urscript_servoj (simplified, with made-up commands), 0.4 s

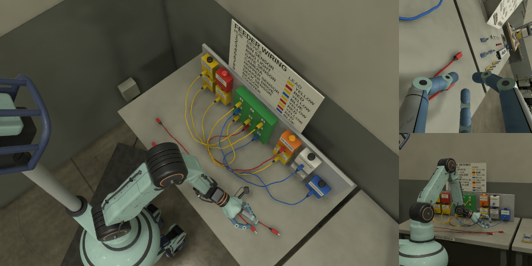R joints 29 31 132 59 -51 52, 310 -394 81, 10 -86 -50, -83 -35 44, 28, tips 0 -22 146, 19 11 146, -19 11 146. Torso joints 280. Base. Camera 96 -373 1343, 28 28 -92, 63 -78 -5
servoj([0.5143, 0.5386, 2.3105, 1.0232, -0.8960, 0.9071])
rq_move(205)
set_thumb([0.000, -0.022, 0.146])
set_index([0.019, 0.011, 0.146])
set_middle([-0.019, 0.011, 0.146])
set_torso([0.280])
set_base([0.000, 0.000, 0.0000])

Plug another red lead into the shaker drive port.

servoj([0.4465, 0.6621, 2.2404, 1.0592, -0.9391, 0.9549])
rq_move(227)
set_thumb([0.000, -0.016, 0.144])
set_index([0.012, 0.007, 0.144])
set_middle([-0.012, 0.007, 0.144])
